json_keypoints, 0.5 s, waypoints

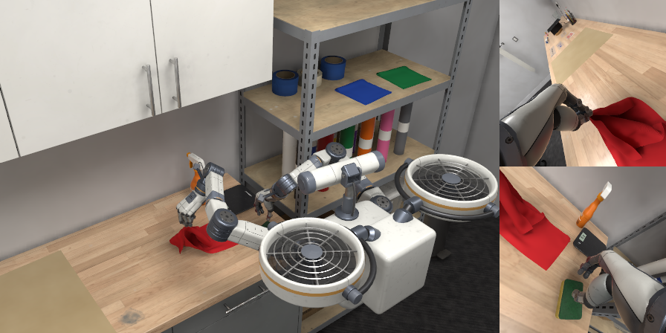R 381 83 1023, 0 -1 -100, 100 4 0, 32, tips 15 24 125, 23 70 126, 6 70 125, -10 40 66, -22 39 60. L 450 375 1074, 0 -1 -100, -9 -100 1, 0, tips 16 -44 124, 27 -49 125, 6 -44 122, -10 -43 56, -22 -42 51. Camera -921 1076 2326, 68 -48 -55, -58 -81 0
{"right": {"points": [380.5, 83.7, 1142.7, 354.8, 81.9, 1022.7, 406.3, 84.0, 1022.7], "thumb": [15.2, 23.6, 124.7], "index": [23.5, 70.1, 125.9], "middle": [6.0, 70.1, 125.2], "ring": [-9.8, 40.2, 65.9], "little": [-21.6, 39.1, 59.6]}, "left": {"points": [450.4, 376.0, 1193.5, 449.2, 365.2, 1073.6, 451.1, 385.1, 1073.5], "thumb": [16.0, -44.1, 124.1], "index": [27.1, -48.7, 125.1], "middle": [6.1, -43.9, 122.2], "ring": [-9.9, -42.6, 55.6], "little": [-21.9, -42.0, 50.7]}}

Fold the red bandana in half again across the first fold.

{"right": {"points": [417.7, 159.5, 1106.6, 392.3, 159.8, 986.6, 443.8, 159.9, 986.7], "thumb": [15.0, 22.8, 124.0], "middle": [6.0, 70.0, 125.2], "ring": [-9.9, 40.2, 65.5], "little": [-21.1, 39.1, 59.0]}, "left": {"points": [449.5, 413.0, 1204.4, 448.6, 402.5, 1084.5, 450.4, 422.4, 1084.4], "thumb": [18.3, -71.8, 109.9], "index": [18.5, -33.9, 118.9], "middle": [4.8, -37.1, 117.5], "ring": [-10.0, -42.8, 55.4], "little": [-21.5, -42.1, 50.6]}}
